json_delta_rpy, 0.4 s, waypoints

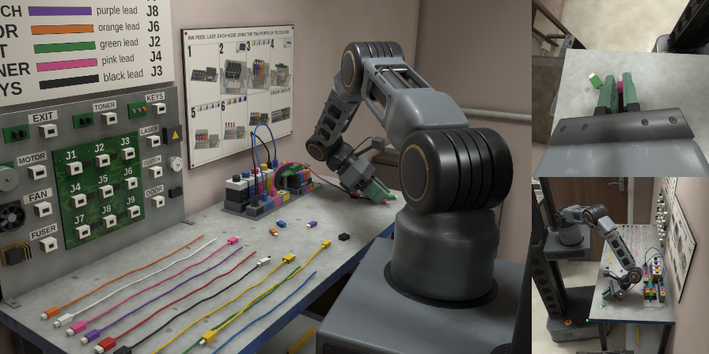R 253 -459 874, -78 -6 -62, -7 100 0, 11. Base. Camera 4 690 1301, 42 -85 -32, -90 -44 0

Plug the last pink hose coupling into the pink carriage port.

{"arm": {"position": {"x": 13.6, "y": -2.3, "z": 61.7}, "rotation": {"roll": 0.5, "pitch": -4.2, "yaw": -1.0}, "grip": 0.00}}
